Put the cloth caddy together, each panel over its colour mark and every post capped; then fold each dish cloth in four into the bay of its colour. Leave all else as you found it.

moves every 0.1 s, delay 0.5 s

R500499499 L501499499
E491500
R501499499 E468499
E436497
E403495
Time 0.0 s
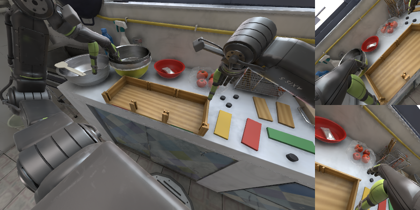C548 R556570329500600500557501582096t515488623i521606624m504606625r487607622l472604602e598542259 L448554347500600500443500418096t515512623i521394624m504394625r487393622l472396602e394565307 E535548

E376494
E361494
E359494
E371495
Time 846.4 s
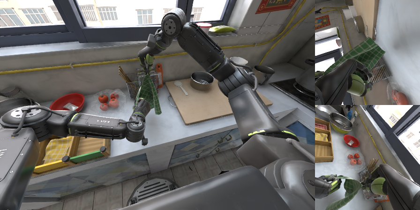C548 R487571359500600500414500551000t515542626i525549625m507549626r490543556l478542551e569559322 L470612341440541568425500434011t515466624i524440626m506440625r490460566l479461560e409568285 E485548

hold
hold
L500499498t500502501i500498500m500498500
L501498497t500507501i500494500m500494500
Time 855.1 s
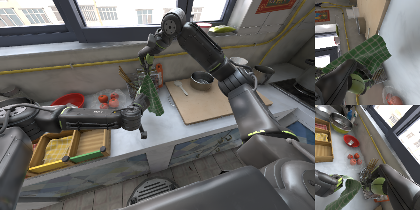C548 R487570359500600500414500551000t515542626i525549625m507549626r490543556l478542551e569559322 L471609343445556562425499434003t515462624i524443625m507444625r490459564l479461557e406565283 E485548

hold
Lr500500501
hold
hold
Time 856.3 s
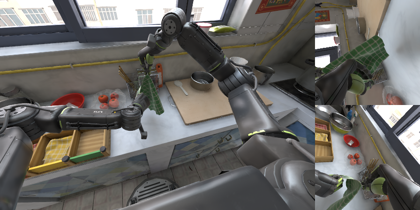C548 R487570359500600500414500551000t515542626i525549625m507549626r490543556l478542551e569559322 L471609343445556562425499434004t515463624i524443625m507444625r490459565l479461558e406565283 E485548

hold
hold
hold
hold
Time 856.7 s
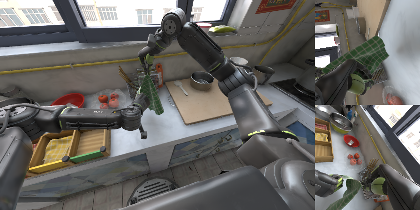C548 R487570359500600500414500551000t515542626i525549625m507549626r490543556l478542551e569559322 L471609343445556562425499434004t515463624i524443625m507444625r490459565l479461558e406565283 E485548

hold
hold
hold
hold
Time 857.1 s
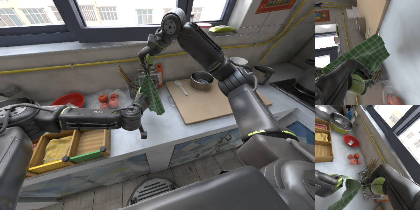C548 R487570359500600500414500551000t515542626i525549625m507549626r490543556l478542551e569559322 L471609343445556562425499434004t515463624i524443625m507444625r490459565l479461558e406565283 E485548

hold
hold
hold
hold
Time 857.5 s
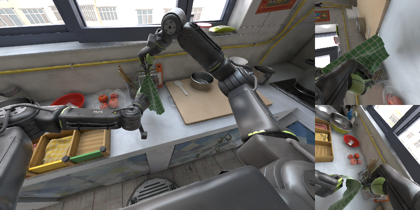C548 R487570359500600500414500551000t515542626i525549625m507549626r490543556l478542551e569559322 L471609343445556562425499434004t515463624i524443625m507444625r490459565l479461558e406565283 E485548

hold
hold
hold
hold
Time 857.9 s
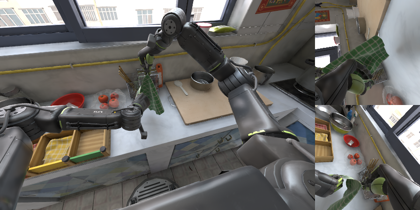C548 R487570359500600500414500551000t515542626i525549625m507549626r490543556l478542551e569559322 L471609343445556562425499434004t515463624i524443625m507444625r490459565l479461558e406565283 E485548

Lt501499500
Lt501494498i499502499m500502499r500500499
Lt501490497i499504499m499504498r500500497l501500498
Lt502485495i499507498m499507497
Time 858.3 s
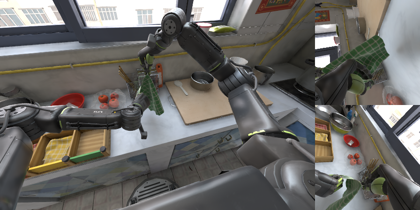C548 R487570359500600500414500551000t515542626i525549625m507549626r490543556l478542551e569559322 L471609343445556562425499434004t515463624i524443625m507444625r490459565l479461558e406565283 E485548

Lt502484494i499508498m499508497r500500497l501499497
Li498508497r500500497
Lt502484494m500508496l500500498
Li498508497m500509496r500500497l500500498
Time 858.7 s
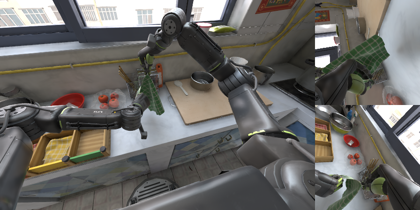C548 R487570359500600500414500551000t515542626i525549625m507549626r490543556l478542551e569559322 L471609343445556562425499434001t515460623i523444625m507445625r490459565l479461558e406565283 E485548

Ll500500498
Lr500499497l500499498
Lt502484493i499509496l500499498
hold
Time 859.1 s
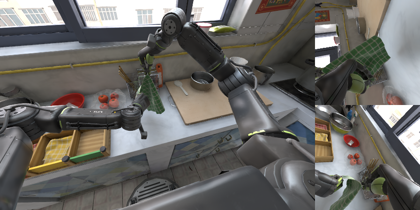C548 R487570359500600500414500551000t515542626i525549625m507549626r490543556l478542551e569559322 L471609343445556562425500434000t515458623i523445625m506446625r490459561l479460555e406565283 E485548

Lr499499499l500499499
Li498508497
Lr499499499
Lr500499499
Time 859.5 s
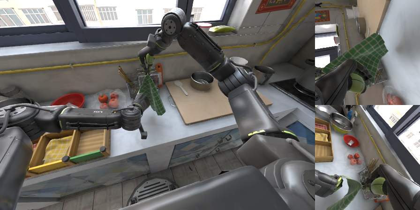C548 R487570359500600500414500551000t515542626i525549625m507549626r490543556l478542551e569559322 L471609343445556562425499434000t515458623i523445625m507446625r490459557l479459552e406565283 E485548

hold
hold
hold
hold
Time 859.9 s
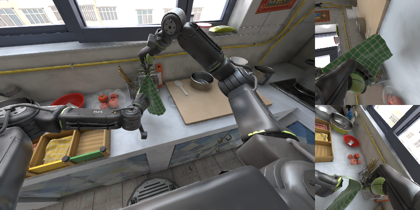C548 R487570359500600500414500551000t515542626i525549625m507549626r490543556l478542551e569559322 L471609343445556562425499434000t515458623i524445625m507446625r490458556l478458551e406565283 E485548

hold
hold
hold
L500498497500500499500
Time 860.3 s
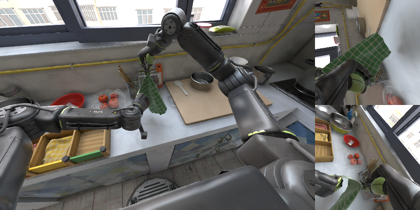C548 R487570359500600500414500551000t515542626i525549625m507549626r490543556l478542551e569559322 L471609343445556562425499434000t515458623i523445625m507446625r490457556l478458551e406565283 E485548

R500499499500499500500 L501498496499501499500
R500499499500497500500 L503496494497501498500
R501500499500496500500 L505494492496502497500
R501500500500494500500 L508493490494503495500
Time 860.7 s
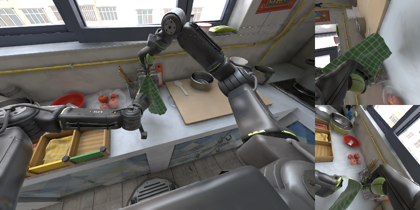C548 R487570359500600500414500551000t515542626i525549625m507549626r490543556l478542551e569559322 L471609343445556562425499434000t515458623i523445625m507446625r490457556l478458551e406565283 E485548

R502501500500493500500 L509493489492503494500
R502501500500492500500 L510492487491504494500
R502501500500491500500 L511491486491504493500
R501501501500491500500 L512490486491505493500
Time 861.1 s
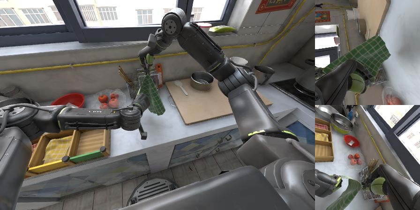C548 R487570359500600500412500548000t515542626i525549625m507549626r490543556l478542551e569560322 L472608341447559561424499435000t515458623i523445625m507446625r490457556l478458551e405564283 E485548

R502502501500491500500 L512490486490505493500
R502502500500491500500 L512491487490504493500
R502502500500491500500 L512491488490504493500e500493500
R502503501500491500500 L513490489490504493500e499492500
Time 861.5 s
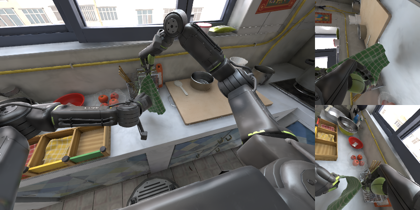C548 R488571360500600500407500537000t515542626i525548625m507549626r490543556l478542551e568561322 L477605336458572555420499440000t515458623i523445625m507446625r490457556l478458551e403562282 E485548

R503504501500492500500 L513489489490505494500e501492501
R502505500500492500500 L514489489490505494500
R502508500500491499500e498502500 L515488490490504494500
R502507500501491500500 L515486491490504495500
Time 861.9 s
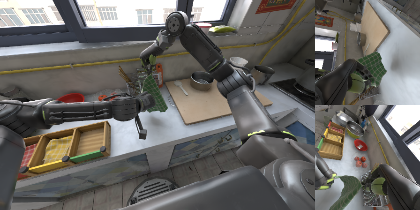C548 R489573361500600500403500525000t514542626i525548625m507549626r490543556l478542551e568561322 L482603331468582548417499445000t515458623i523445625m507446625r490457556l478458551e403559282 E485548

R503509500501491500500 L515487491489505495500
R504511500500491500500 L515487492489505495500
R503511500500491500500 L514487493489505495500
R503510499500491500500 L514488492489505495500
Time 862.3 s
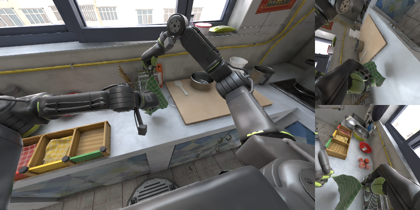C548 R490575361500600500401500513000t514542626i525548625m507550626r490543556l478542551e567562322 L489598326479591536413499451000t515458623i523445625m507446625r490457556l478458551e404556283 E485548

R502509500500492500500 L513488492490504494500
R502509500500492500500 L513488492490504495500
R502508499500492500500 L512489493491504496500
R501506499500494499500 L510491494493503496500
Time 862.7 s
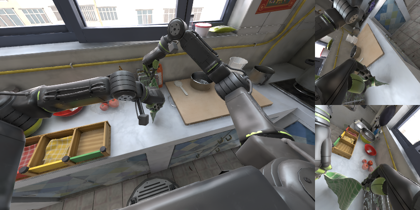C548 R492581362500600500400500497000t514542626i525548625m507550626r490543556l478542551e567565322 L497593322489597521409498458000t515458623i523445625m507446625r490457556l478458551e407555285 E485548

R501504499500495499500 L508493495494502497500
R500502499 L505494497496502498500
R500501499500498500500 L503496498498501499500
L501498498
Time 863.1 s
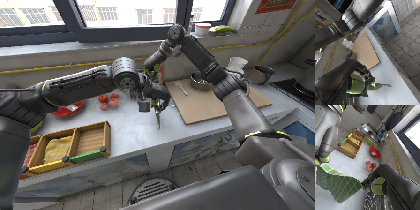C548 R493585363500600500401500486000t514542626i525548625m507550626r490543556l478542551e566566322 L502589319496600508407499464000t515458623i523445625m507446625r490457556l478458551e411555287 E485548

R500499498
hold
hold
hold
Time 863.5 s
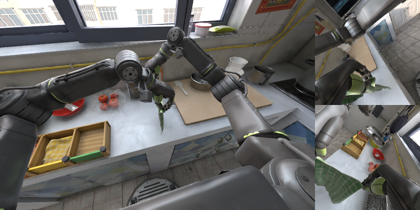C548 R493587363500600500402500481000t514542626i525547625m507550626r490543556l478542551e564567322 L506587318500600500406500467000t515458623i523445625m507446625r490457556l478458551e413555288 E485548

hold
hold
hold
hold
